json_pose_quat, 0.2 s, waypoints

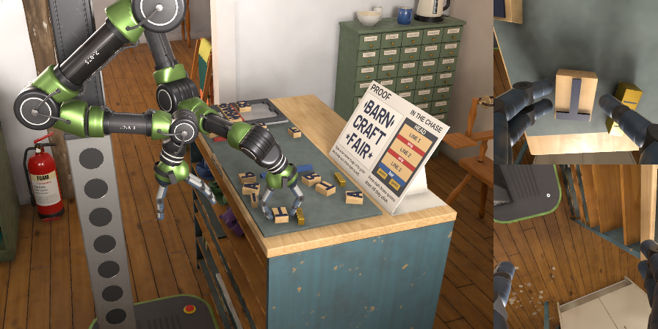R 108 -227 96, 27 -3 -96, 96 -11 27, 126, tips 0 -75 146, 12 74 147, -12 74 147. L 377 -238 33, 0 0 -100, 99 -15 0, 48, tips 0 33 145, 12 -32 147, -12 -32 147. Base. Camera -91 -1467 876, 25 85 -47, 96 -29 -1
{"right": {"position": [0.108, -0.227, 0.096], "rotation": [0.102, 0.740, 0.658, 0.091], "gripper": 0.126, "thumb": [0.000, -0.075, 0.146], "index": [0.012, 0.074, 0.147], "middle": [-0.012, 0.074, 0.147]}, "left": {"position": [0.377, -0.238, 0.033], "rotation": [0.001, -0.757, -0.653, 0.001], "gripper": 0.048, "thumb": [0.000, 0.033, 0.145], "index": [0.012, -0.032, 0.147], "middle": [-0.012, -0.032, 0.147]}, "base": [0.000, 0.000, 0.000]}

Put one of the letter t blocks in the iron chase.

{"left": {"position": [0.377, -0.237, 0.032], "thumb": [0.000, 0.033, 0.146]}}
